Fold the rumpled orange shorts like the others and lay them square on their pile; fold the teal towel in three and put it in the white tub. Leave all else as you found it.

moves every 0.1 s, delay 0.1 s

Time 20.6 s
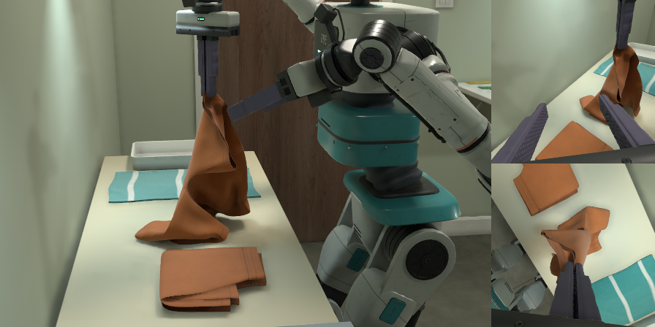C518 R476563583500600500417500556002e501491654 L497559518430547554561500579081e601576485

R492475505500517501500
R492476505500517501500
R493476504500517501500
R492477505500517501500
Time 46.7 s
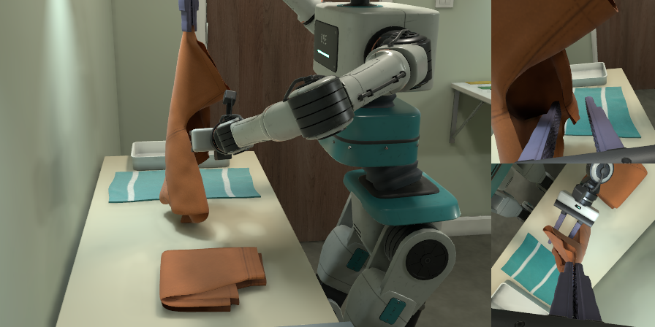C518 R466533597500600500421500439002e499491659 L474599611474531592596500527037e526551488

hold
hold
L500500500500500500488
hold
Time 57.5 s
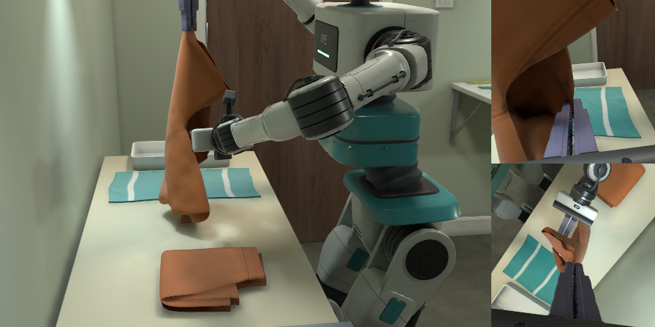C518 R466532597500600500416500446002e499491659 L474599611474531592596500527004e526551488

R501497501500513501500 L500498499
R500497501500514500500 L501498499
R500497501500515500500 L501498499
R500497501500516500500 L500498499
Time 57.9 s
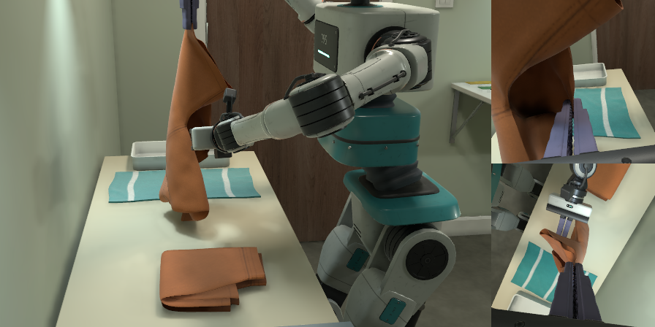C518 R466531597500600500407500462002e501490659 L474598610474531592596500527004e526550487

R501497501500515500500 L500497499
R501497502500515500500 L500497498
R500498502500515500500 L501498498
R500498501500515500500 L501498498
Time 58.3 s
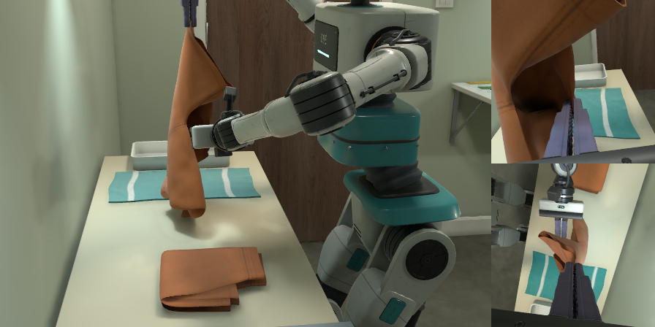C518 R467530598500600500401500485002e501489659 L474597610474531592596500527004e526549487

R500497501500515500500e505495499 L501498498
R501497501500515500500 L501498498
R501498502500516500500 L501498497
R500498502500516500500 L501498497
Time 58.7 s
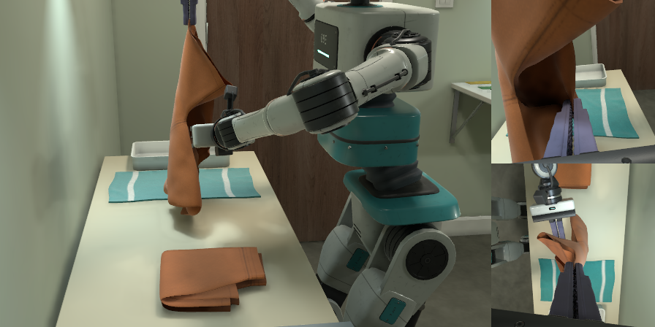C518 R467529598500600500400500509002e503487659 L475596609474531592596500527004e527548486

R500498502500515500500 L501499497
R501498502500515500500 L501499497
R501499502500515500500 L501498497
R500499502500515500500 L501498497
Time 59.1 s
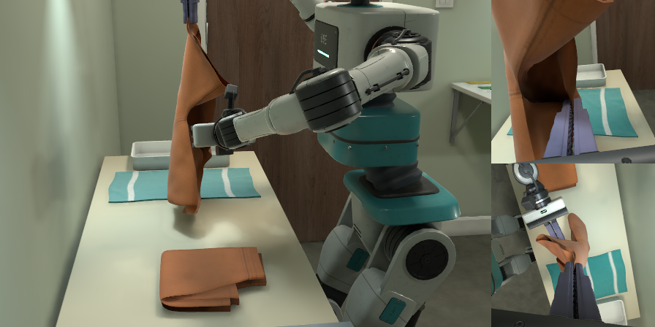C518 R467529599500600500405500532002e504486660 L475595607474531592596500527004e529547485

R500499502500515500500 L501499496
R500499502500515501500 L501500495
R501499502500515501500 L501499495499501500500
R501499502500515501500 L501499495
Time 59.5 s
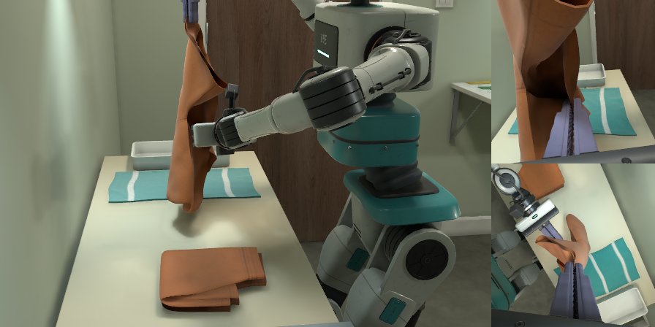C518 R467528600499600500415499553002e505485661 L476595605475531592596500527004e530546484

R500499502499515501500 L501500494499500500500e501491499
R500500502499515500500 L501500493499500499500e502489498
R501500503499515500500e506495503 L501499494498501499500e503492498
R501499502500515501500 L501500493e503494497
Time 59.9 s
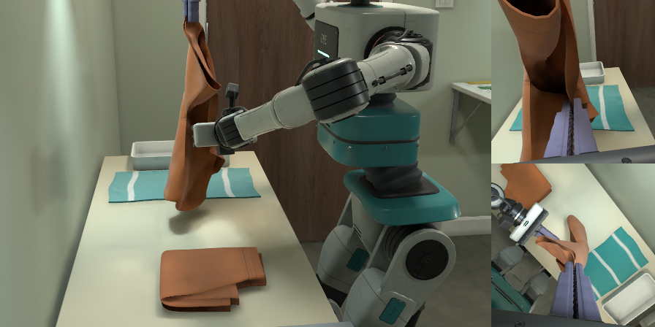C518 R467528601499600499430499571002e507483662 L476595603476533591597500526004e531542483

R501498502500515502500 L502500492498500500500
R501500502499515501500 L501499492498500500500
R500500503499515501500 L501499492498501499500
R500499503499515501500 L500500492498501499500
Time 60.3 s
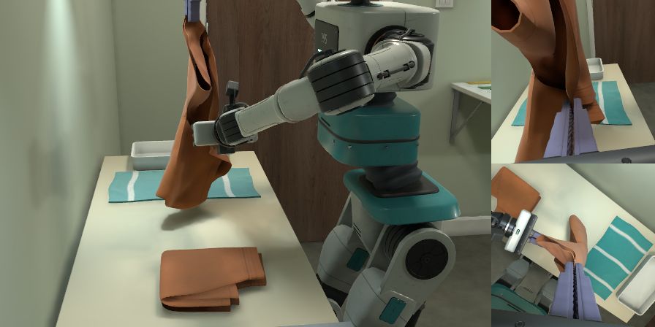C518 R468528602496600499448499586002e509481664 L477595599476535590597500525004e533539482

R501499503500515501500 L501500492498501499500
R501499503500515500500 L501499491498501500500
R500500503499515500500 L501499490497501500500
R500500503499515501500 L501499490497500499500
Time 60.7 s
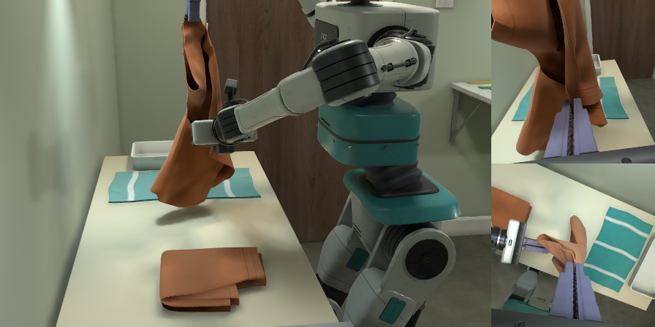C518 R468528603495600499470499595002e511479665 L477594595478539590597500524004e534535482

R501500504500515500500 L501499491497500499500
R501499504500515500500 L501499490497501499500
R500499504500515500500 L501497489496502499500
R500500505500515500500 L501496488495501499500
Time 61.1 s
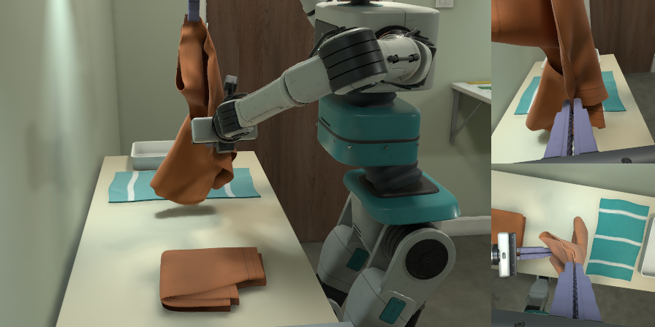C518 R468528605494600500493500600002e513478666 L477594591479543588597500523004e536530481

R500500505500515499500 L501495486494501499500
R500500505499515499500e506498500 L501493485494501498500e509486499
R500500506499515499500 L500491485494501498500e509489499
R500500506500515500500 L500491484493501498500e509488499
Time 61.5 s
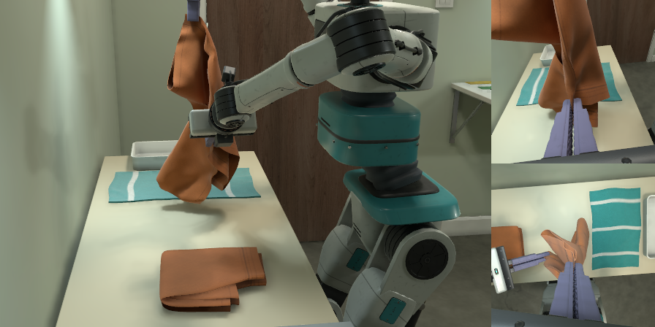C518 R468528607496600500516501599002e515477666 L478591584481551584598500522004e540523481

R500500506500515500500 L500490484492501498500e509486500
R500500506500515499500 L500489484492501498500e508486501
R500500506500515498500 L500488484491501498500e508489500
R499501507500516499500e498501505 L500487485491501498500e507489501
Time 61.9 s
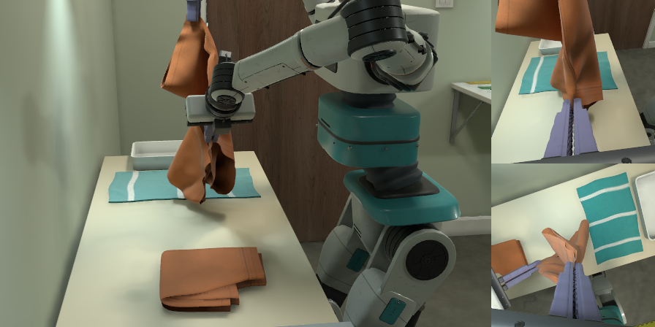C518 R468528610497600501538501592002e516476667 L478586577484561577598500520004e544518481

R500501507500515499500e495503509 L499487486491501498500e505490502
R500501507499515499500 L499487487491501498500e503491502
R499501507499515498500 L499486487491501498500e501492503
R500500507500515498500 L500485488491502498500e501492503
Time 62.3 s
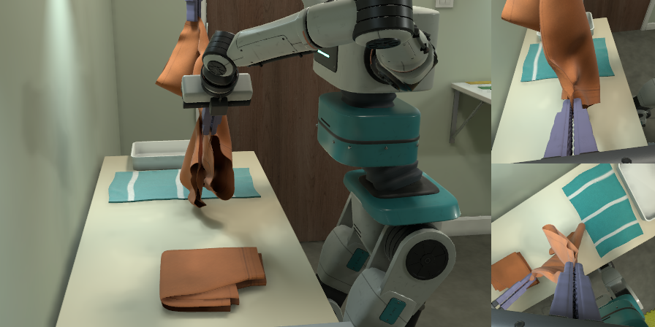C518 R468529613499600500559500581002e515477670 L477580571487572568598500519004e546514482

R500500507500515499500e499501507 L499484489491502499500e499492504
R500501507499515499500e496503511 L499483490490501499500e497492505
R499502508498515498500 L499482491490501498500e495490507
R499502508498515498500 L499481492490501498500e494486510
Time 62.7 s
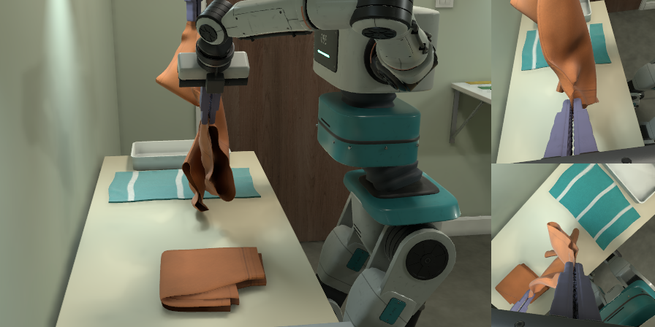C518 R468529616501600499576500565002e514477673 L477573566489581557598501517004e545510484

R500501507497515499500e500501513 L499480492489501498500
R500501507497514499500e497504517 L500479492489501498500
R499503508496514498500e498504516 L499477493489502498500
R499503507496515498500e498504517 L498477493489502498500
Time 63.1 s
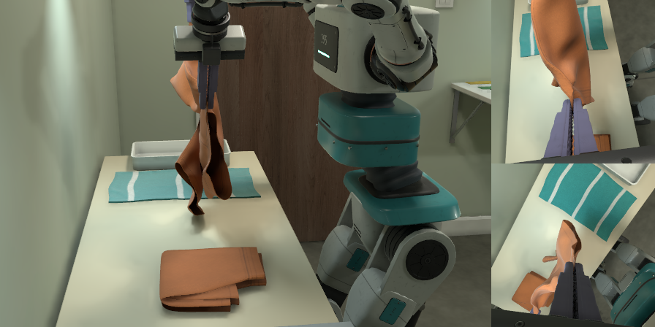C518 R467530620502600494589501546002e514478680 L477564562493590543599500516004e542501490

R500502507496515498500e498506519 L499477494489501498500
R500502507496514499500e500504517 L499477495489501498500
R500502507496513499500 L499478496489501499500
R500502506497512499500e501504515 L499480496490501499500
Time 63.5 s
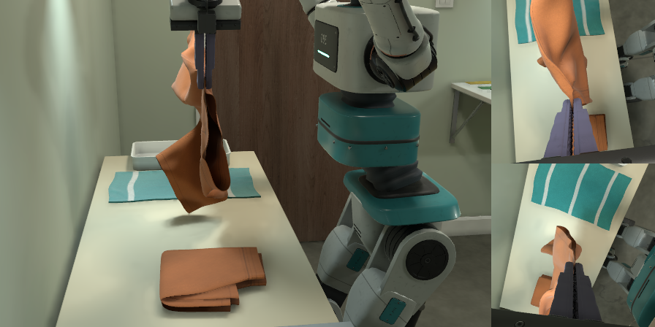C518 R467531623502599487597501525002e514480687 L476553559496596528599500514004e540493499

R500502505497509499500e498506513 L499484497493501499500
R499501504498506499500e498505509 L499489498495500499500
R500500501499503499500
R500500500 L500498499499500500500
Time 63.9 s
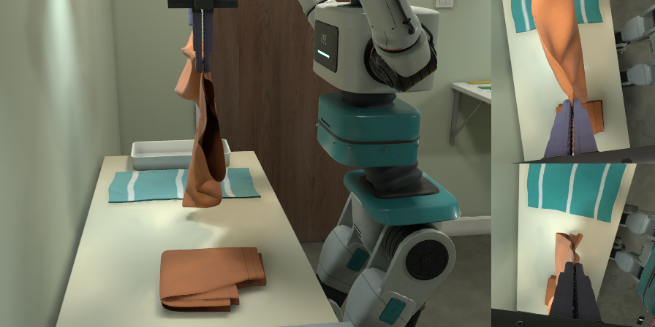C518 R467532625502599483599500513002e514482691 L476547558498598518599500513004e539489503

hold
hold
hold
hold
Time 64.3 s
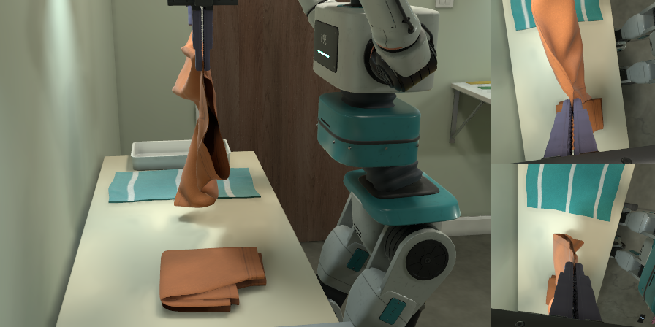C518 R467532625502599483599500513002e514482691 L476547558498598517599500513004e539489504

hold
hold
hold
hold
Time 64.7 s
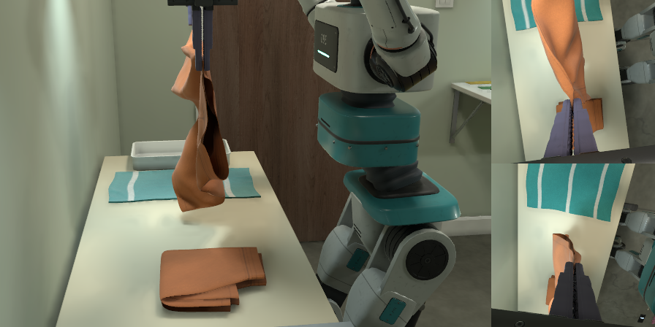C518 R467532625502599483599500513002e514482691 L476547558498598517599500513004e539489504

hold
hold
hold
hold
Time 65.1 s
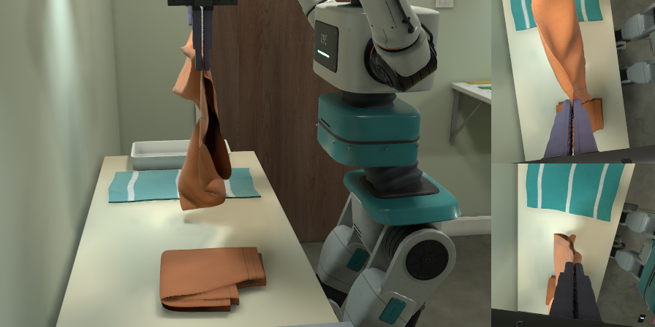C518 R467532625502599483599500513002e514482691 L476547558498598517599500513004e539489504

hold
hold
hold
hold
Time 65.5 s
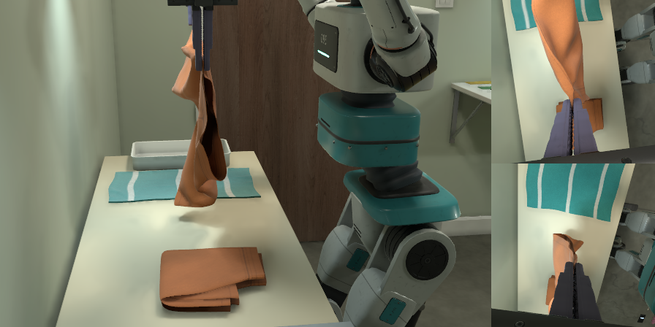C518 R467532625502599483599500513002e514482691 L476547558498598517599500513004e539489504

hold
hold
hold
hold
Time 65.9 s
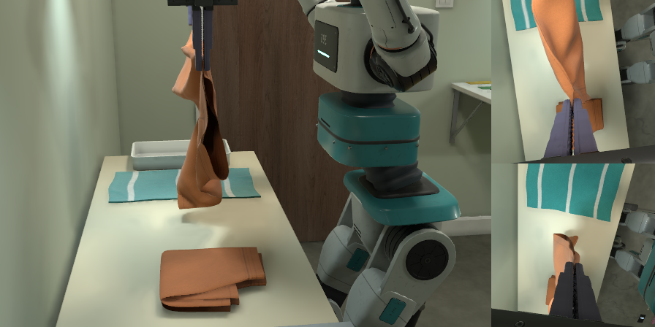C518 R467532625502599483599500513002e514482691 L476547558498598517599500513004e539489504

hold
hold
hold
hold
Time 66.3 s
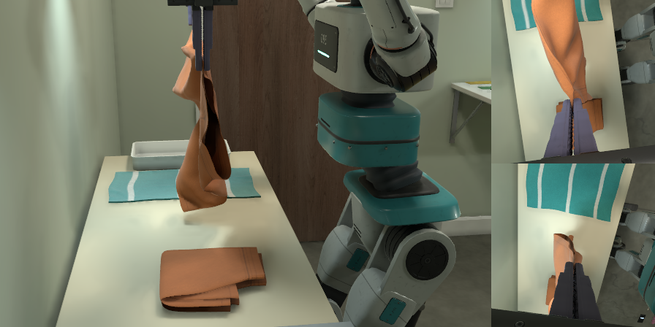C518 R467532625502599483599500513002e514482691 L476547558498598517599500513004e539489504

hold
hold
hold
hold
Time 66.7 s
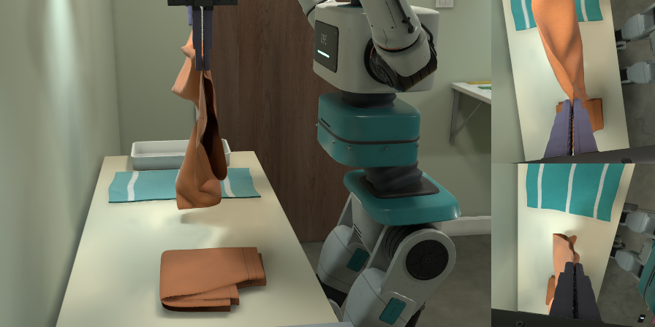C518 R467532625502599483599500513002e514482691 L476547558498598517599500513004e539489504

hold
hold
hold
hold
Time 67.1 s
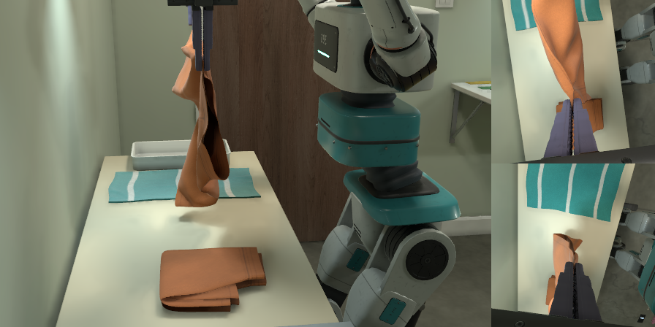C518 R467532625502599483599500513002e514482691 L476547558498598517599500513004e539489504

hold
hold
hold
hold
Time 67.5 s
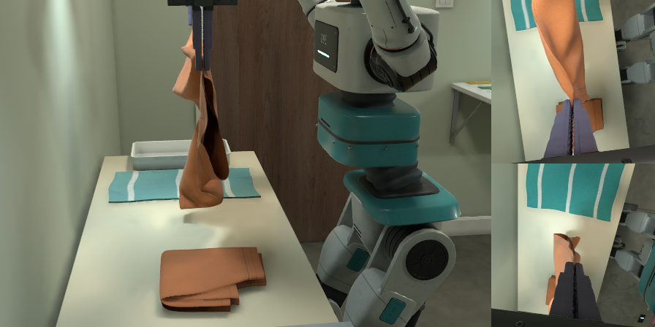C518 R467532625502599483599500513002e514482691 L476547558498598517599500513004e539489504

hold
hold
hold
hold
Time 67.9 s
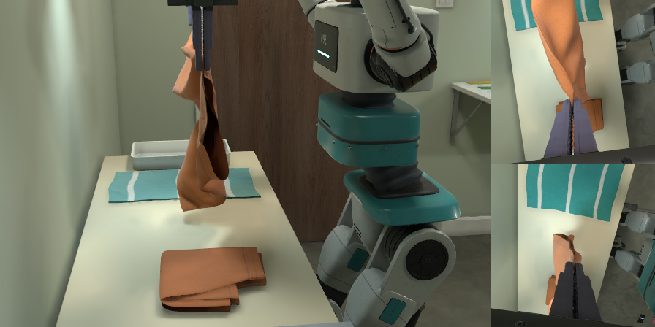C518 R467532625502599483599500513002e514482691 L476547558498598517599500513004e539489504

hold
hold
hold
hold
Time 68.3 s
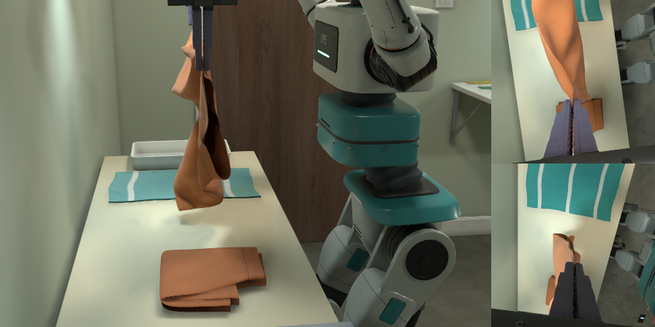C518 R467532625502599483599500513002e514482691 L476547558498598517599500513004e539489504

hold
hold
hold
hold
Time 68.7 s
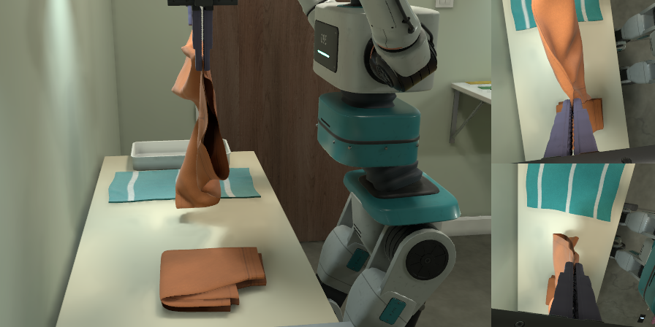C518 R467532625502599483599500513002e514482691 L476547558498598517599500513004e539489504

hold
hold
hold
hold
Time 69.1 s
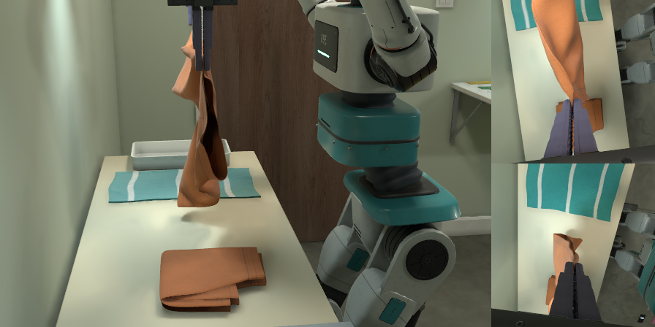C518 R467532625502599483599500513002e514482691 L476547558498598517599500513004e539489504

hold
hold
hold
hold
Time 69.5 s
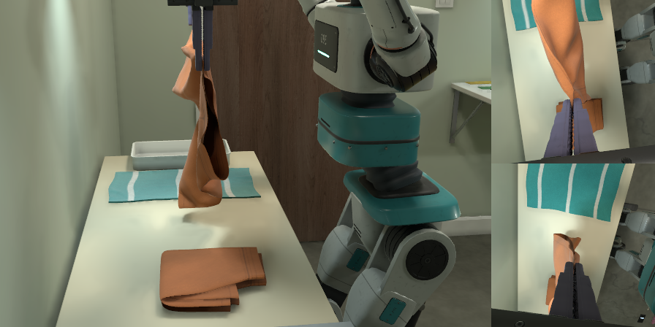C518 R467532625502599483599500513002e514482691 L476547558498598517599500513004e539489504

hold
hold
hold
hold
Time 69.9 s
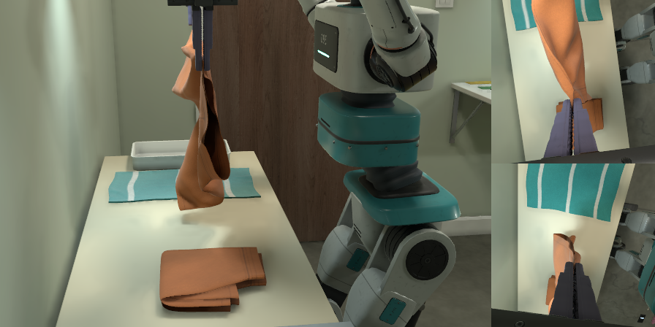C518 R467532625502599483599500513002e514482691 L476547558498598517599500513004e539489504

hold
hold
R502500503 L501500503
R504500506 L503500506
R505500510 L505500509
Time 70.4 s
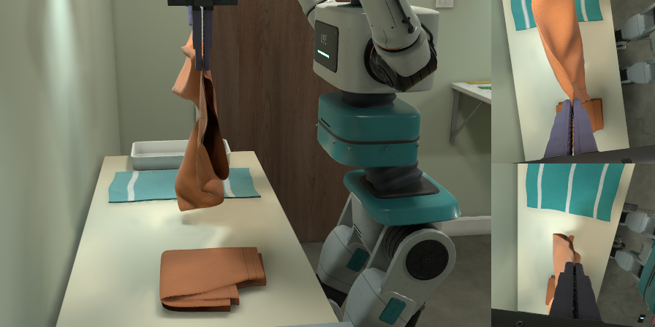C518 R468532625502599483599500513002e514482693 L476547559498598517599500513004e539489504

R506500512 L507500511
R509500515 L509500514
R511500518 L511500517
R512501519e507506520 L512500518
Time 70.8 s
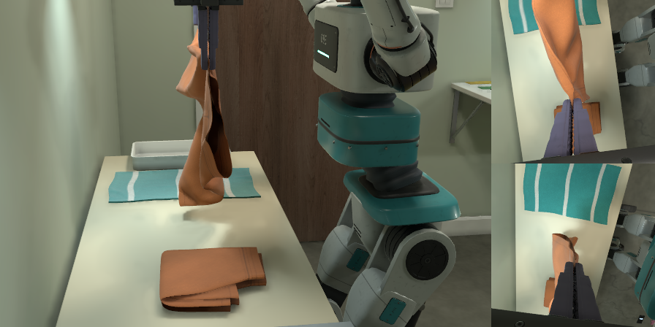C518 R471532631502599483599500513002e518483700 L479547564497598517599500513004e539487505

R512501518e503510521 L512500517
R512501517e505509520 L512500517
R513502517e508507518 L513500517
R514502517 L514501516
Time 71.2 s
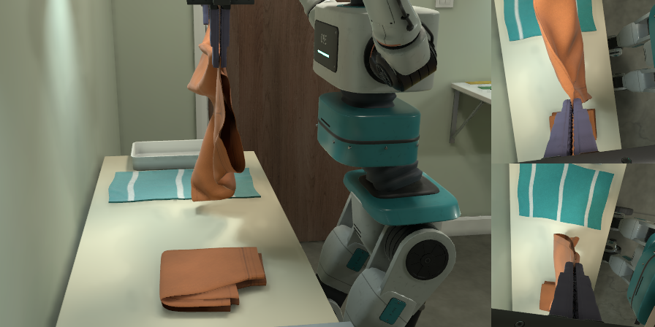C518 R476533639502598483599500513002e520487709 L485548572497599517599500513004e540485508

R514503516 L514502515
R514504515 L515503514
R514505515e507511517 L515504514e505494505
R514507514e503515518 L514506514
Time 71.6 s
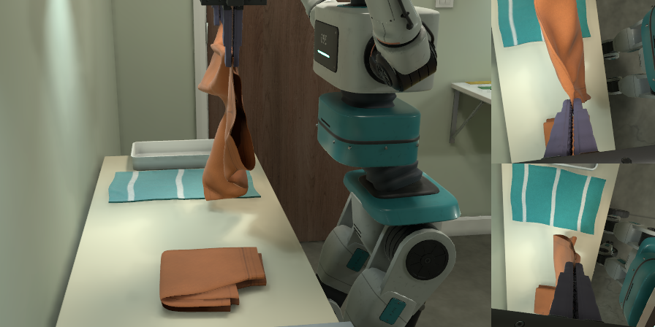C518 R483535646502599483599500513002e525491717 L491549579497598517599500513004e542482510

R513510512e503514516 L512508512
R505514504 L505512504
R498516495 L498516496
R493516490 L493517490
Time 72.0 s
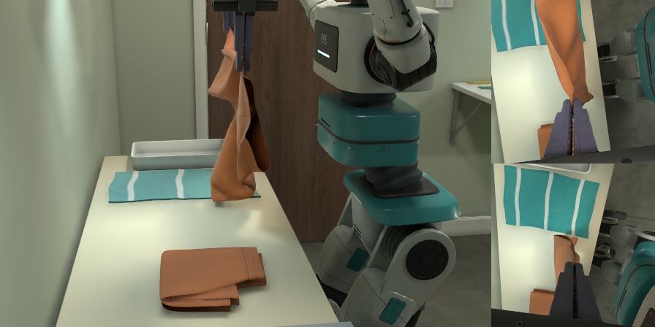C518 R487540650502599483599500513002e524495721 L495553582497599517599500513004e541483510

R490515489 L490515488
R490514489 L490515488
R490514488 L490515488
R490514488 L490515488
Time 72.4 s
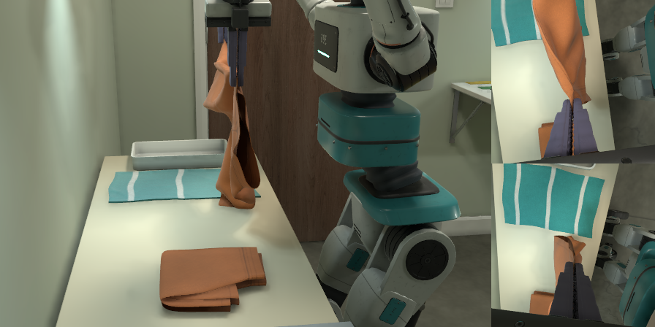C518 R482547645503599483599500513002e520495717 L491560577498598517599500513004e539486507

R489515488 L490514488
R490514488 L490514488e497505495
R490513488 L489514487e498505496
R489513488 L489513487
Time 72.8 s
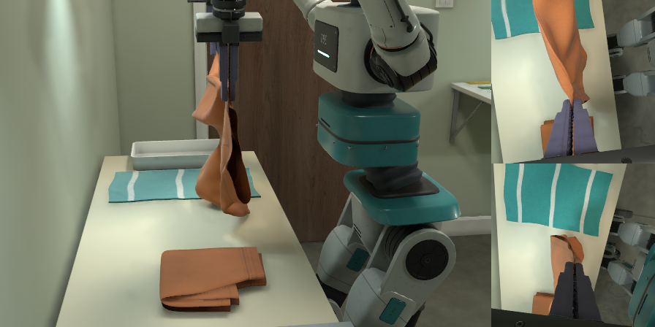C518 R477554639503599483599500513002e515495713 L486568571498598517599500513004e537489504

R489513488 L490513487
R489513488 L489513488
R488513488 L488513489e492512493
R487513489 L487513489e490516491
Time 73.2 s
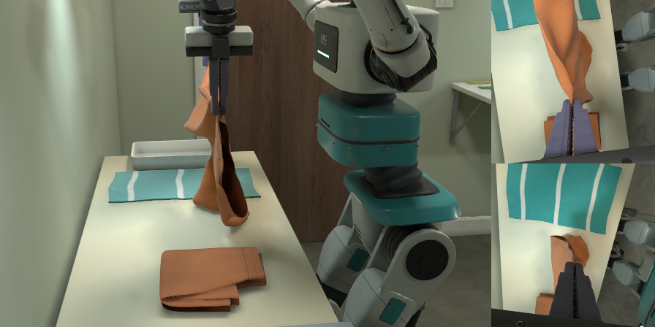C518 R473559634503599483599500513002e510495708 L481573566498598517599500513004e534494502

R487513490 L487514490
R487513492 L487514492
R486514493 L486514493
R485514494 L485514494
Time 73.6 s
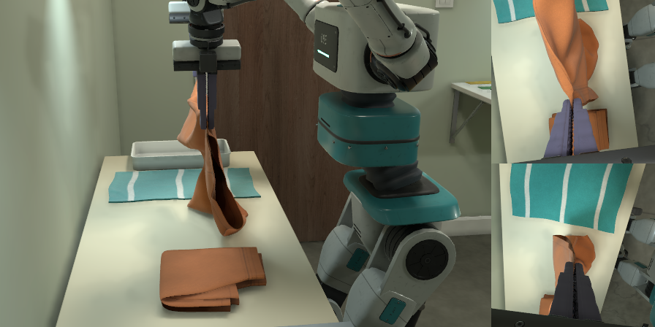C518 R467565630503599483599500513002e505497704 L475579562498598517599500513004e530499500

R484513494 L485514494
R485513494 L485514494e490512500
R485513494 L484514495e489517497
R484513494 L484513495
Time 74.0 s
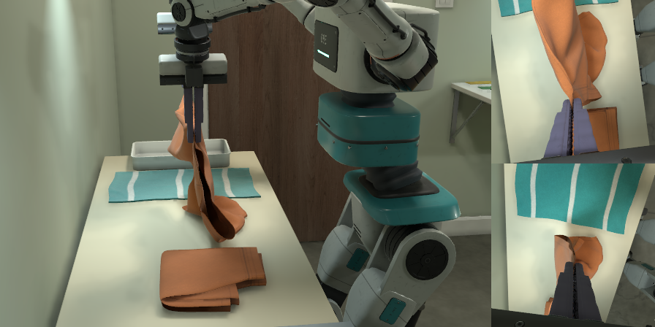C518 R460571627503599483599499513002e500499699 L469586560498598517599500513004e525504500

R484513495 L484513494
R485513495 L485514495
R485512495 L485514495
R484513495 L484513495
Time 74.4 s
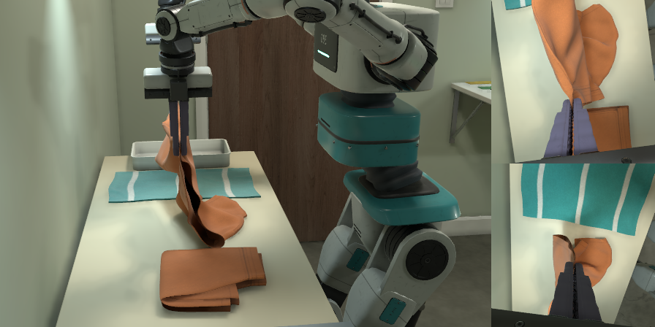C518 R453577625503599483599499513002e496503695 L462592557498598517599500513004e521509502

R484513495 L484513495
R484513495 L484513495
R484513496 L484514496
R484513497 L484514497
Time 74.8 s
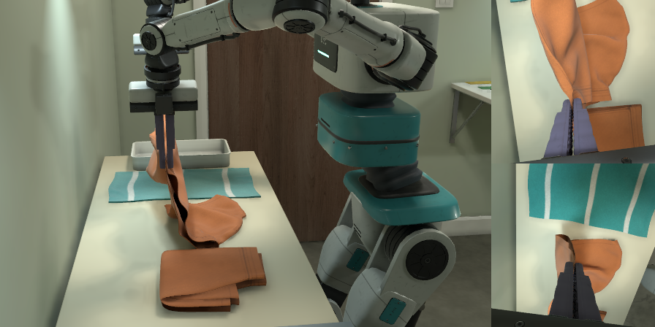C518 R446583622503599483599500513002e492507690 L455598555498598517599500513004e516513504

R484513497 L484513497
R484513498 L483513498
R484512498 L484513499
R485511499 L486512499
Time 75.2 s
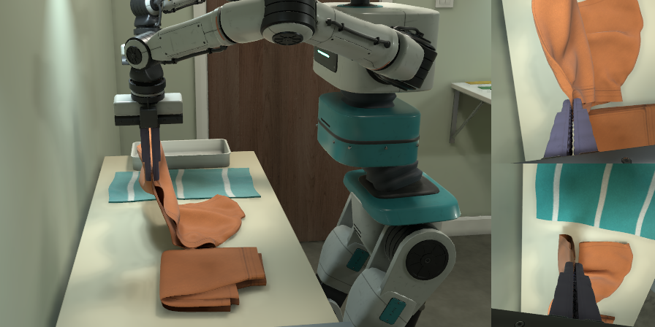C518 R439589621503599483599499513002e488511686 L447604554498598517599500513004e511519508

R488509499 L488509499
R491506499 L491506500
R494505499 L494505500
hold
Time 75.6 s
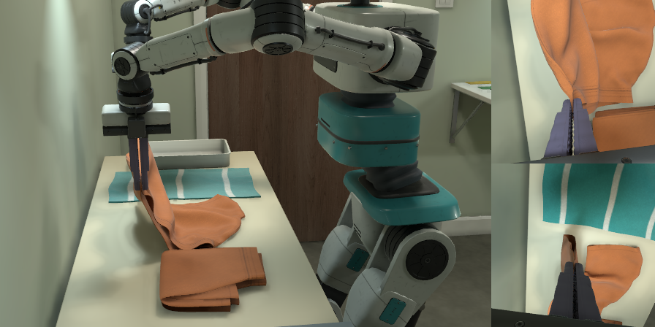C518 R434592621503599483599500513002e486514683 L443608554498598517599500513004e509522510

hold
hold
hold
hold
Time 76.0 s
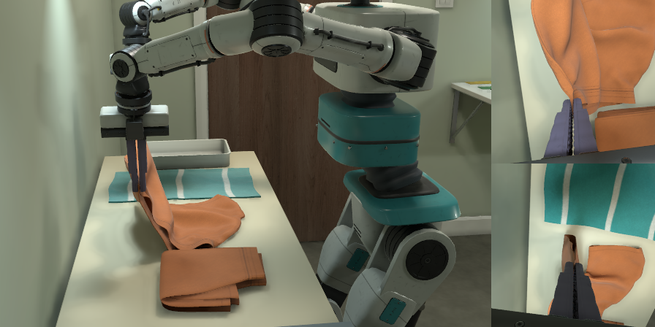C518 R434593621502599483599500513002e486514683 L442608554498598517599500513004e509522510

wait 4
Re498509505
Re496517508
Re495521508
Re495521506
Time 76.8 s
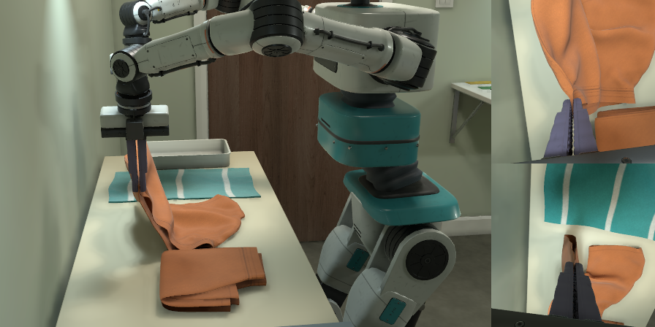C518 R434593621502599483599500513002e485521686 L442608554498598517599500513004e509522510

Re496520505
Re496522504
Re496522502
Re497521501
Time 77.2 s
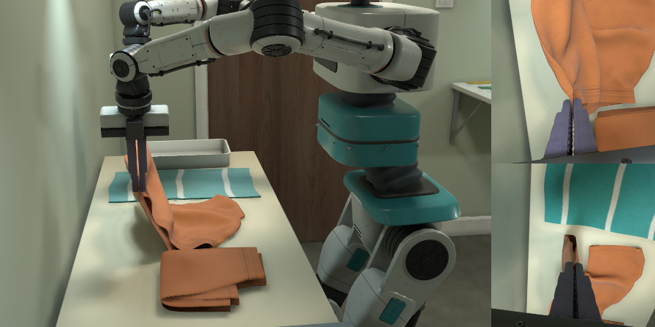C518 R433593621502599483599500513002e483530687 L442608554498598517599500513004e509522510

Re497523500 Le500497502
Re498523499
R501501499 L500502499
R502503497 L501506498
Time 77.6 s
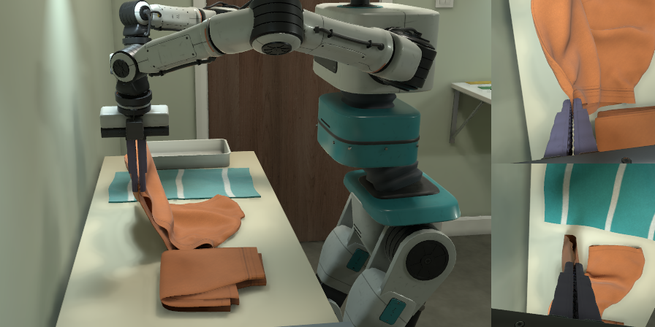C518 R434593621502598483599500513002e482538687 L442609554497598517599500513004e509522510

R503504494 L502510496499500499500
R506505494 L504513495498500499500
R511506494500500501500 L507514494497500501500
R516507494500501502500 L511512494497500503500
